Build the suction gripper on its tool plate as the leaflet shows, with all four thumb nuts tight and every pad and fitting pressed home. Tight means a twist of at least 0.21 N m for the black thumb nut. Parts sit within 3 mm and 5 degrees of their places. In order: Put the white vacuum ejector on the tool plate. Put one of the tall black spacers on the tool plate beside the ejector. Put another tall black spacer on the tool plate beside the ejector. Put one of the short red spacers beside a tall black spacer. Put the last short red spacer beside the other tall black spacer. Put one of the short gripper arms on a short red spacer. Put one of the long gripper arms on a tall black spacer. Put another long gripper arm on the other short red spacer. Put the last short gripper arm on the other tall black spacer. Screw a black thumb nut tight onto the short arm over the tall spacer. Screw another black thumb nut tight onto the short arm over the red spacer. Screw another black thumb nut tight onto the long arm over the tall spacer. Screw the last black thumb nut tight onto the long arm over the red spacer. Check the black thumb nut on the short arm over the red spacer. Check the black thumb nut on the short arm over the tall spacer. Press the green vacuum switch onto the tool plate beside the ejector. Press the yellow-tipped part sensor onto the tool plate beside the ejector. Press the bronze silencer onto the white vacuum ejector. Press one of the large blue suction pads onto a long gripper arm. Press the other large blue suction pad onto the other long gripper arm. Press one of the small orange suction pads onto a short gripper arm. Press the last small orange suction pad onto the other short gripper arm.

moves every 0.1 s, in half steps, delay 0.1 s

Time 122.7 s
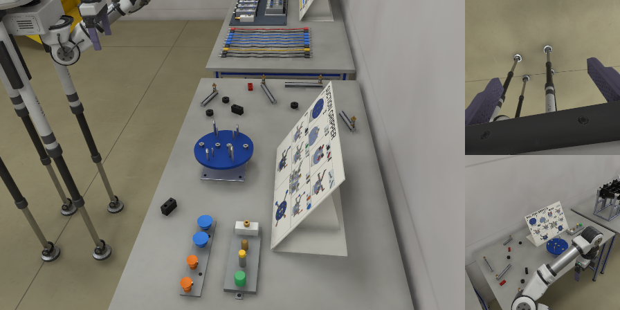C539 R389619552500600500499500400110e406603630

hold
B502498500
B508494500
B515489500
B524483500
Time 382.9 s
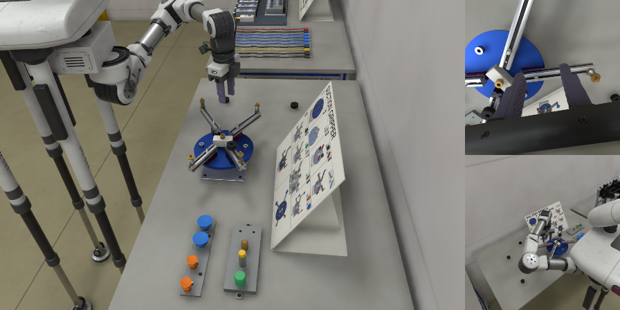C539 R488655518500600500544500590044e441609595

R499502560500462500500
R496500559500462500500
R496500559500462500500
R498502558500462500500
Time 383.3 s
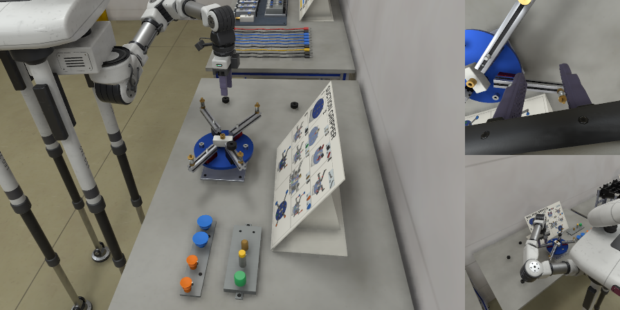C539 R488655531500600499518501598044e430609599

R498502558502462500500e454504516
R498502558502462500504
R497500561500462500500
R497502561500462500500
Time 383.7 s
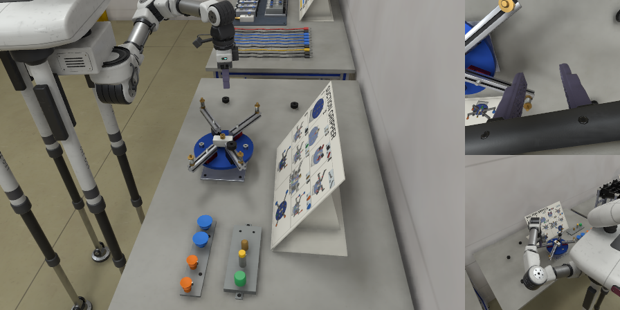C539 R487656543500600500490500600048e420610603

R497504561500460500500
R497508563500460500500
R494512567500462502500
R494518572500462502500
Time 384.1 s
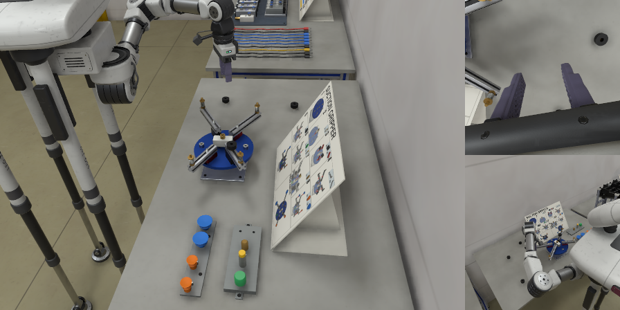C539 R487657554500600499466501594048e413610604

R493532578500464500503
R491548585502466500500
R487560588502470500500
R485568588500474500500
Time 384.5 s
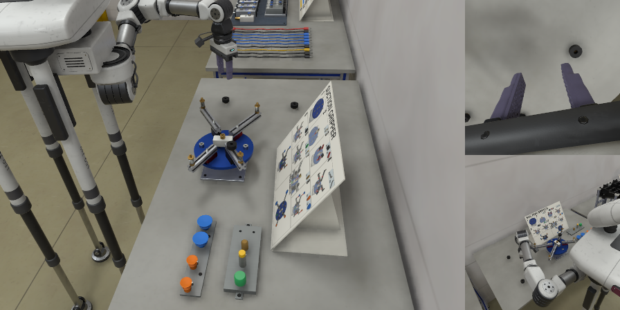C539 R485665571500600500443500582048e404613606

R484572583500478500497
R486574574500480500500
R489576546502488500500
R495576522502494500500
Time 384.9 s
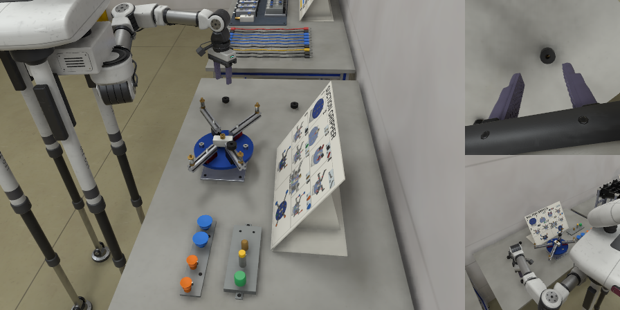C539 R482680587500600499431500573051e395620608

R501560506502500500504
R502540501500500500514
R502518500
R500506500
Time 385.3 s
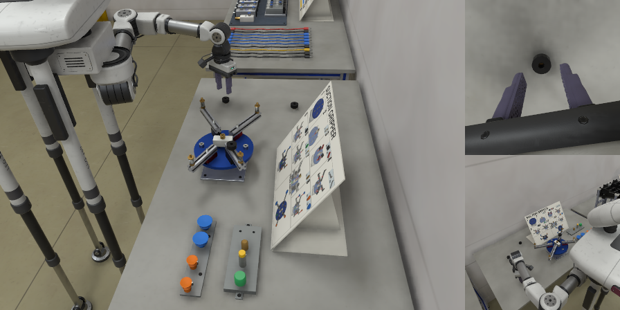C539 R482691588500600500430500572046e395626609

hold
R500500500500500500486
hold
hold
hold
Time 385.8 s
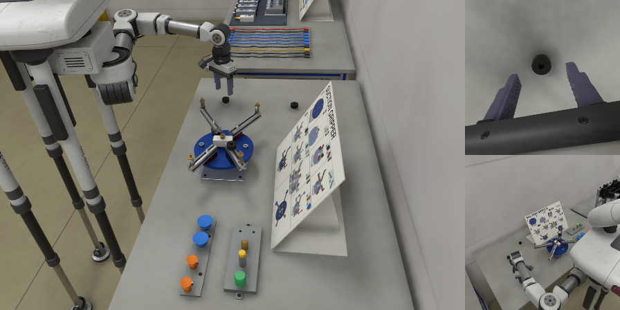C539 R482691588500600500430500572060e395626609

hold
R502508500500500500497
R504516499
R508528498
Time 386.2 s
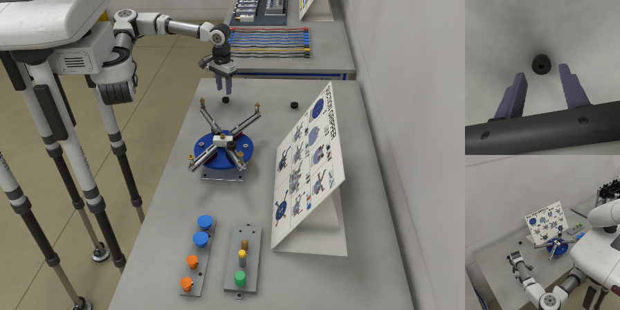C539 R482692588500600500430500572042e395627609

R508534498
R504536499
R502532500
R502524500
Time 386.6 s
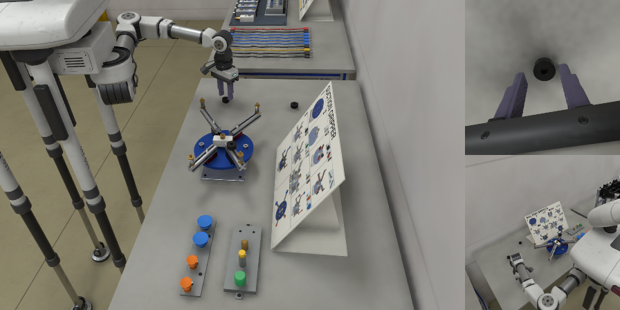C539 R483699588499600500430500572042e397630610

R501516498
R500508500
hold
hold
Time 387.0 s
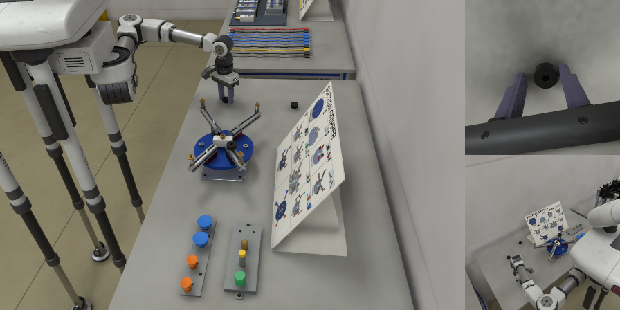C539 R484702588500600500430500572042e397631610

R500500500
R500500500500500500497
R496502501500500500507
R495502503500500500490
hold
R498500500500500500461
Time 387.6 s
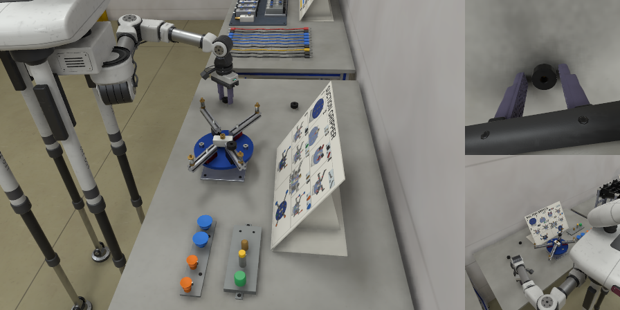C539 R483702588500600500430500572039e396631610

hold
hold
hold
hold
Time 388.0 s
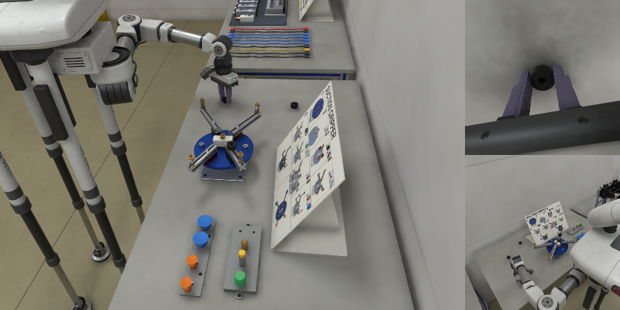C539 R483702588500600500430500572028e396631610

hold
R500478502e496498499
R500452502
R500422498
R499404488
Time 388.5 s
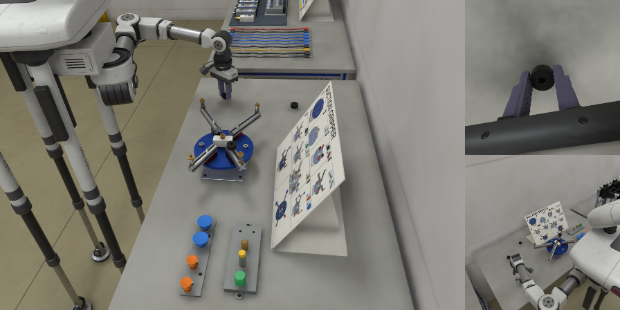C539 R483696589500600500430500572028e396630610

R502402467
R503408448
R502412435
R500416434
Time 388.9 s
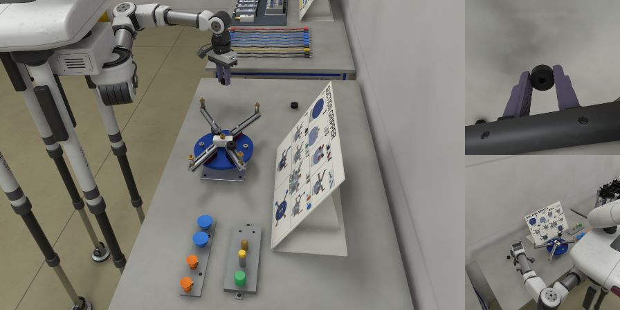C539 R483676581500600500430500572028e396620608

R498420428
R496428420
R496446410e533468492
R494466403e550498502
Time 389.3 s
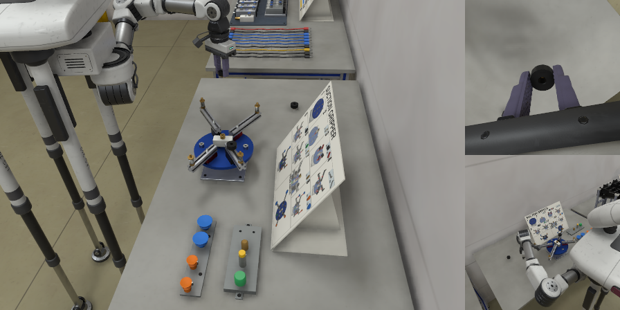C539 R482659563500600500430500572028e403608604

R492482395
R491492391e560492491
R491494391e574502490
R491494393e579500486
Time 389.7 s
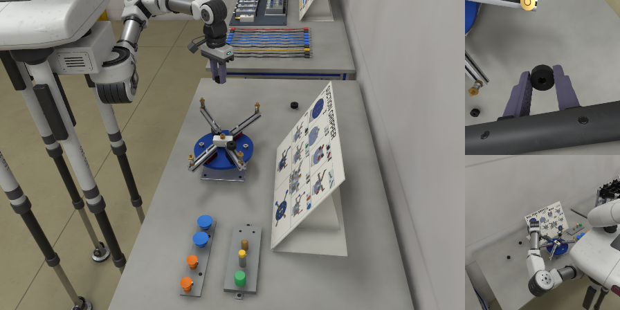C539 R481656543500600500430500572028e412607603

R491496393e586498480
R488496389e592496471
R486498390e598506465
R485498394e598502456
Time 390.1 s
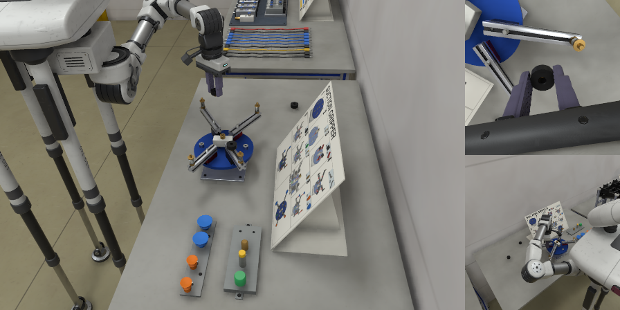C539 R478655518500600500430500572028e435607596

R487500394e603506449
R489502391e602502437
R488502389e603508424
R488502389e596504416
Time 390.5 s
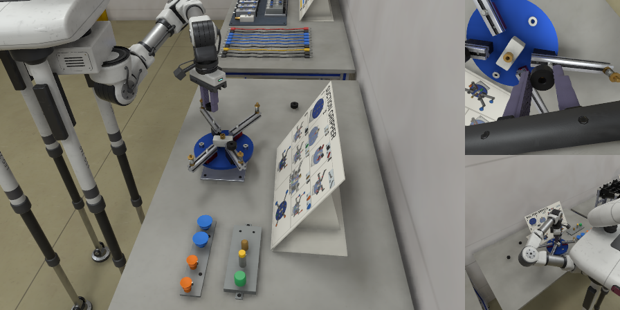C539 R476655499499600500430499572028e451607587

R489504391e585498410
R491512399e580512409
R495534431e558528438
R497556466
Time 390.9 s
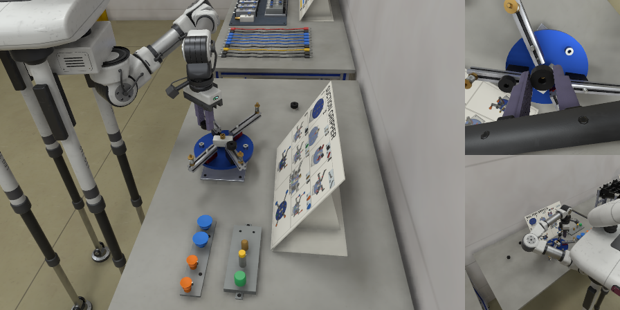C539 R474657477499600500430499572028e469608569

R499554490
R500540498
R500526500
R500518500
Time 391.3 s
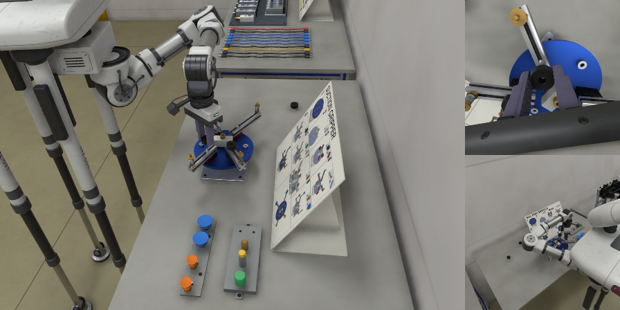C539 R473667475500600500430500572028e474613565

R498512499
R498508499
R498506499
R500504500
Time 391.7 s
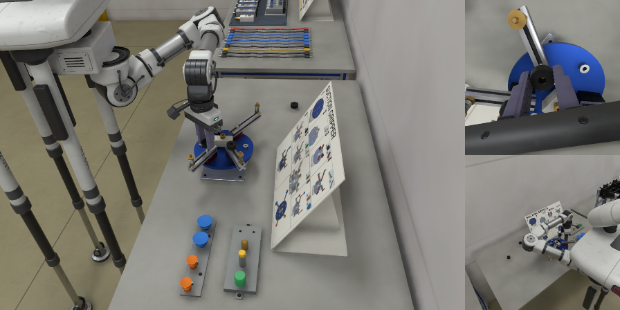C539 R473669474500600500430500572028e474613565

hold
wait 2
R500500500
R500504500
R502504500
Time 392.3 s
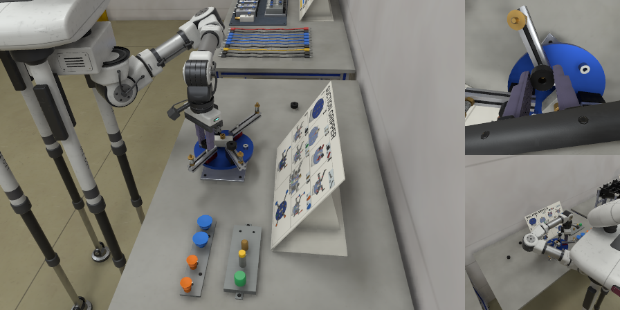C539 R473670474500600500430500572028e474614565

R501504498
hold
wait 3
R498502500
hold
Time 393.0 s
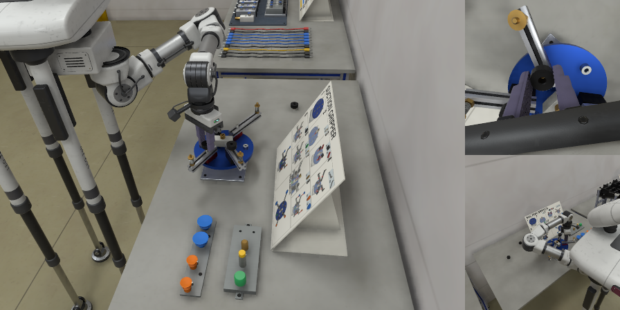C539 R473671474500600500430500572028e475614565

R500502500
R502502500
R502504500
hold
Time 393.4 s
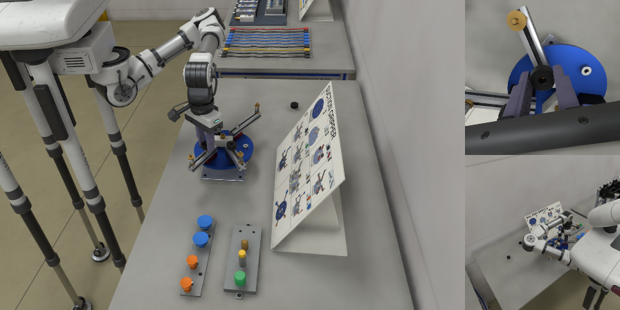C539 R473671474500600500430500572028e475614565

R500504500
hold
R500500500
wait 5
R500500500500504500500
R500502500500536498500
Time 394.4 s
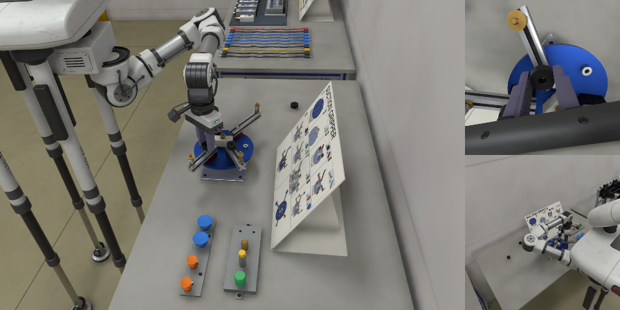C539 R473671474500600500431500572028e475614565

R498502500500572498500
R500502500500592500500
R500502500500596500500
R500502500500598500500
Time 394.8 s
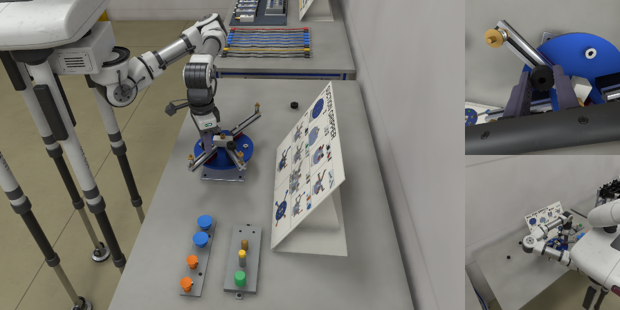C539 R473672474500600500474500597028e477619565

R500504500500598500500
R500504500500598500500
R500502500500598500500
R500502500500598500500
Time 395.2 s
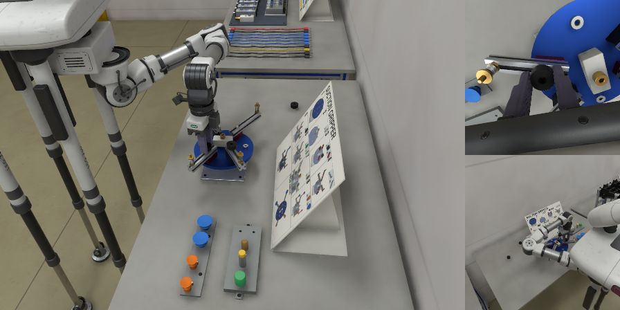C539 R473672474500600500550500587028e480628563

R500502500500596500500
R500504500500596500500
R500504500500598500500
R500502500500598500500
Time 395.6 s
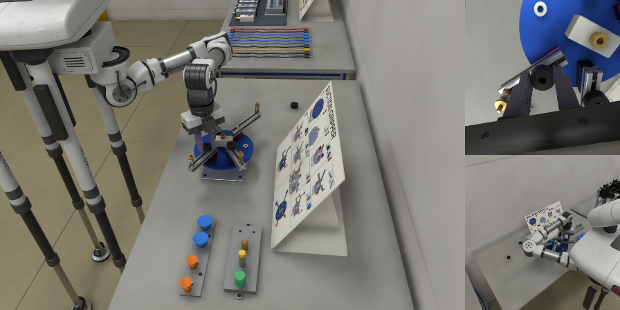C539 R473672474500600500590500543028e481633562

R500502500500598500500
R500504500500598500500
R500502500500598500500
R500502500500598500500
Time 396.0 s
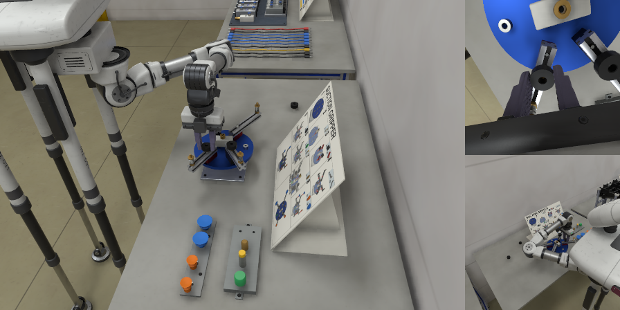C539 R473672474500600500594500466028e483640560

R500502500500594500500
R500502500500562500500
R500502500500526500500
hold
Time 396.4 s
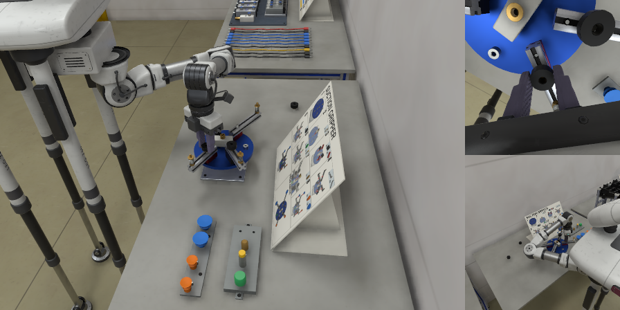C539 R473672474500600500570500428028e483643559

hold
R500502500500500500504
hold
hold
R500502500500498500500
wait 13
R500502500500504500500
R500502500500516500500
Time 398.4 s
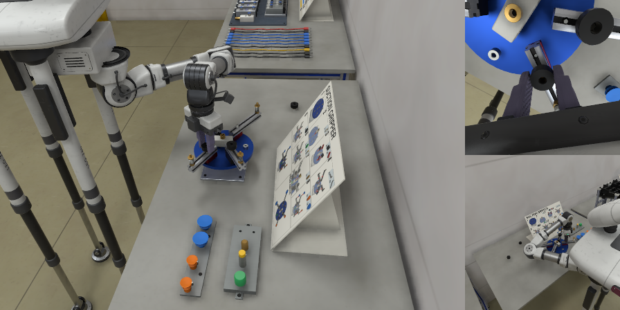C539 R473672474500600500569500428028e483643559

R500502500500528500500
R500502500500532500500
R500502500500532500500
R500502500500532500500
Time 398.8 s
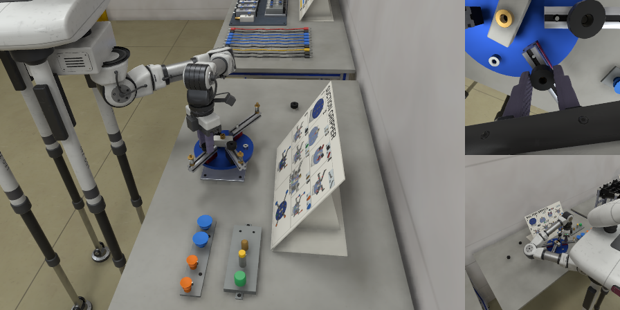C539 R473672474500600500556500417028e483644559

R500502500500532500500
R500502500500532500500
R500502500500532500500
R500502500500532500500
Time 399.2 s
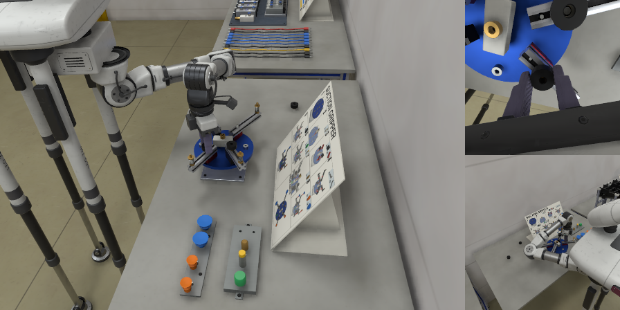C539 R473673474500600500536500407028e484646558

R500502500500532500500
R500502500500532500500
R500502500500532500500
R500502500500532500500
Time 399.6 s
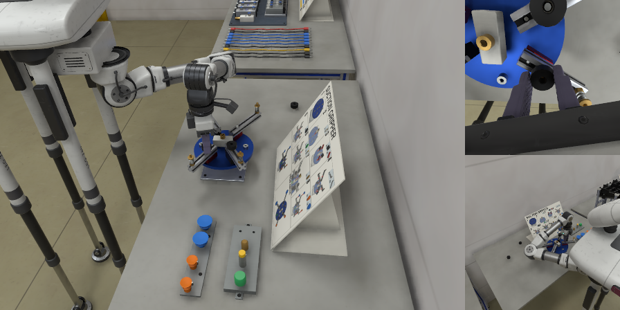C539 R473673474500600500510500401028e484648557

R500502500500532500500
R500502500500532500500
R500502500500532500500
R500502500500532500500
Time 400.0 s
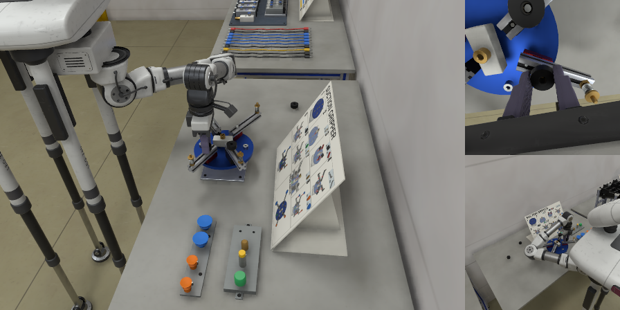C539 R473673474500600500487501401028e484649557

R500502500500526500500
R500502500500514500500
hold
hold
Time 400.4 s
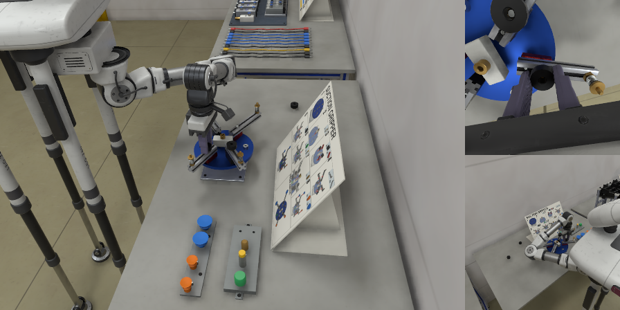C539 R473673474500600500472501404028e484650556

R500502500500502500500
R500502500500522500500
R500502500500546500500
R500502500500562500500
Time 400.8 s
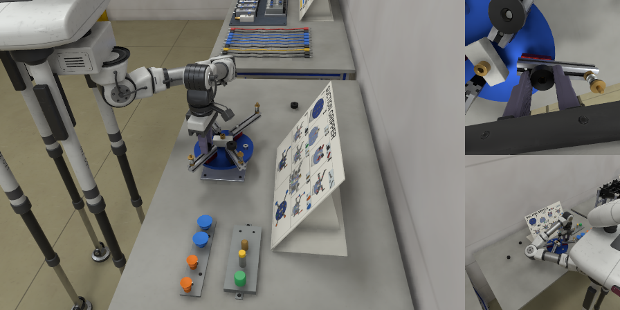C539 R473673474501600500462501407028e484651556

R500502500498566500500
R500502500498564500500
R500502500500564500500
R498502500500566500500
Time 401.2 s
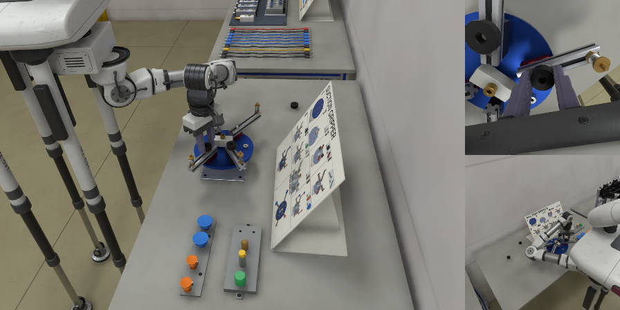C539 R473673474500600500429500430028e485653555

R498502500500566500500
R498502500500562500500
R500502500500542500500
hold
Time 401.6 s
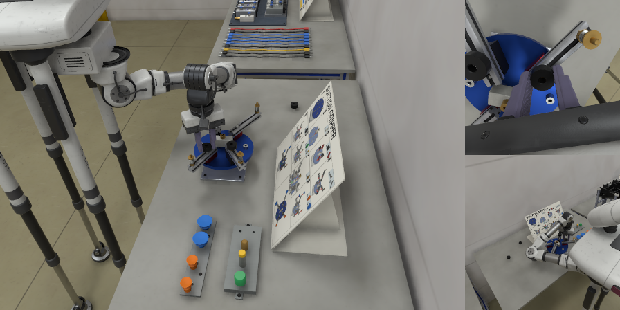C539 R473673474500600499405500468028e485655554

hold
hold
R500500500500500500516
hold
hold
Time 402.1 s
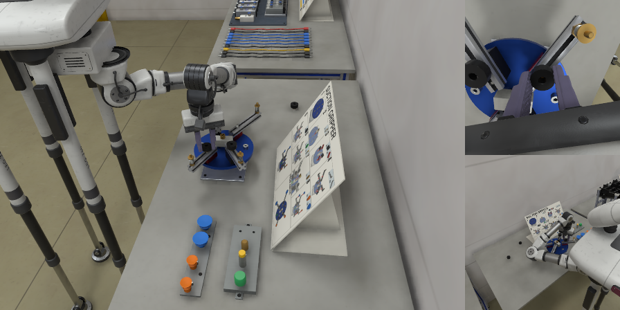C539 R473673474500600499403500476028e485655554

hold
hold
hold
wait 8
R500500500500488500500
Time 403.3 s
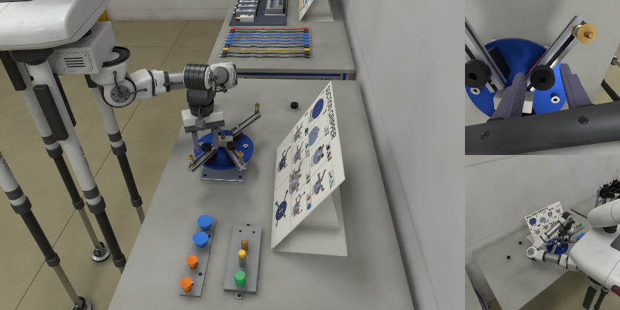C539 R473673474500600499403500476044e485655554

R500500500500464500500
R500500500500444500500
R500500500500436500500
R500500500500436500500
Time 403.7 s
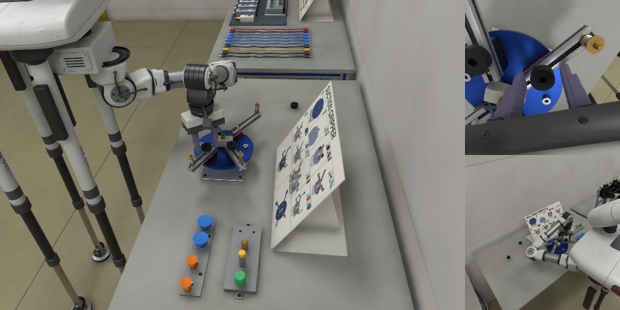C539 R473673474501600500413500450044e485654555

R500500500500436500500
R500500500500436500500
R500500502500434500500
R500500502500434500500
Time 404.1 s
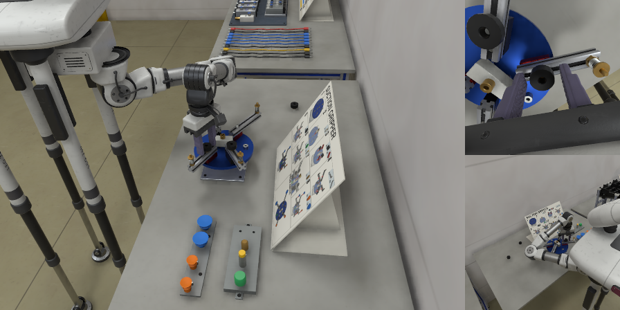C539 R473673474501600500445500417044e484650556

R500500500500436500500
R500500500500436500500
R500500500500436500500
R500500500498436500500
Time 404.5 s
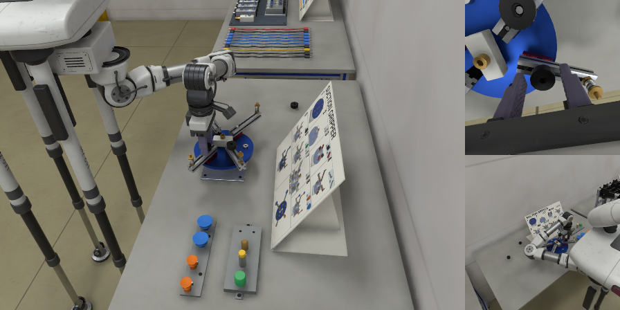C539 R473673474501600501488501401044e484646558

R500500500498436500500
R500500500500434500500
R500500500500434500500
R500500500500436500500
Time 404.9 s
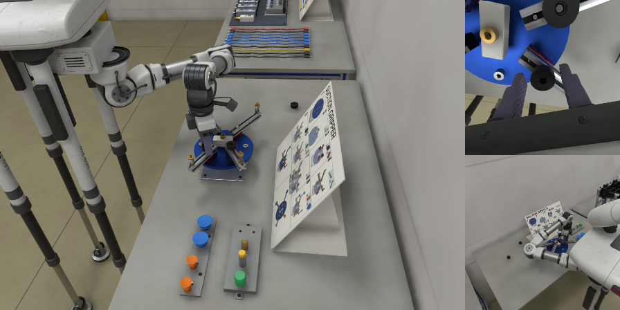C539 R473673474501600501540500408044e483641560

R500500500500436500500
R500500500500436500500
R502500500500436500500
R500500500500436500500
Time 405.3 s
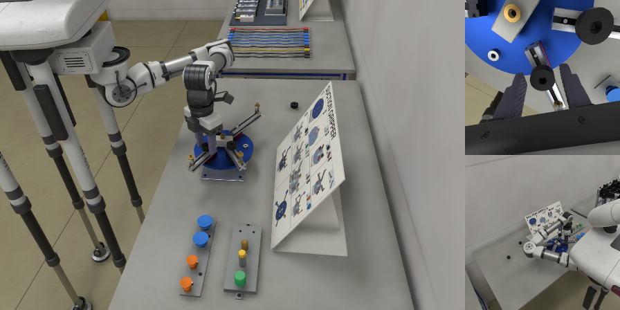C539 R473673474500600501576500436044e482637561

R500500500500436500500
R500498500500436500500
R500498500500434500500
R500500500498434500500
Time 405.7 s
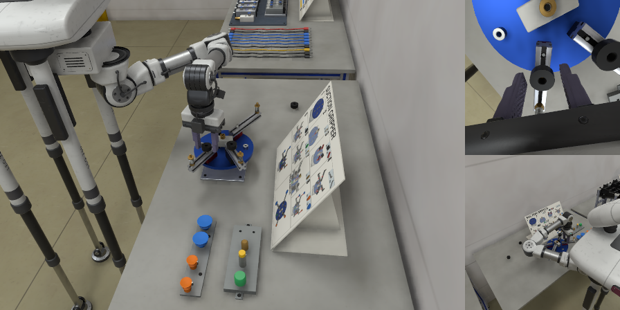C539 R473673474500600501596500471044e481633562

R500500500498436500500
R500500500500436500500
R500500500500448500500
R500500500500472500500
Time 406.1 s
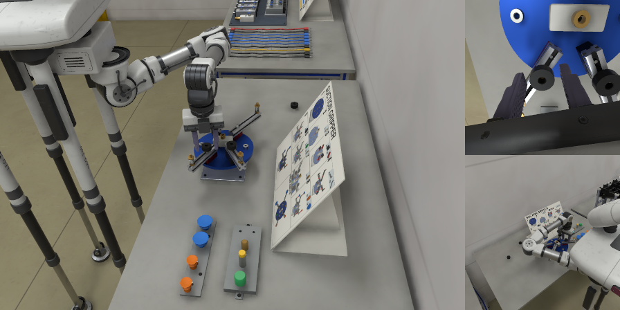C539 R473673474500600501599500517044e480628563

hold
hold
R500500498500500500500
hold
R498500500
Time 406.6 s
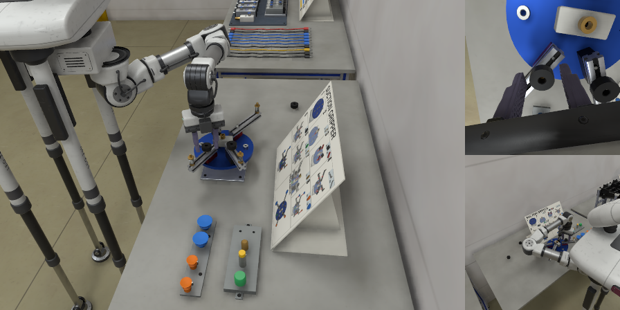C539 R473673474499600501597500524044e479627563

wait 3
R500500500500500500493
hold
hold
R500500500500500500504
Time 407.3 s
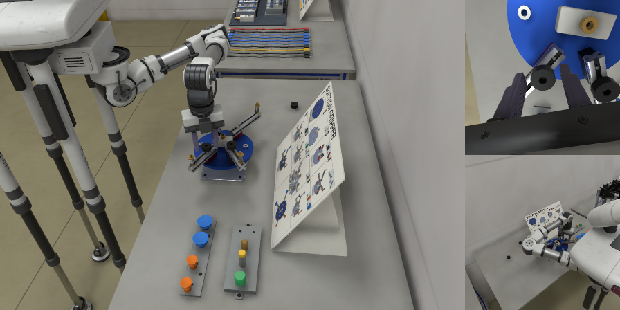C539 R473673474499600501597500524044e479627563

hold
R500500500500500500493
hold
hold
R500500500500500500493
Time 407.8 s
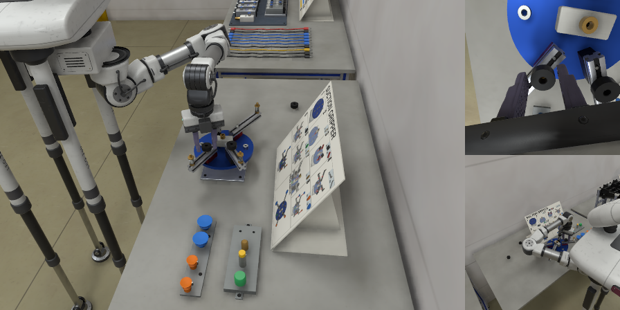C539 R473673474499600501597500524031e479627563

hold
R500500500500500500493
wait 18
R500500500500516500500
R500500500500546500500
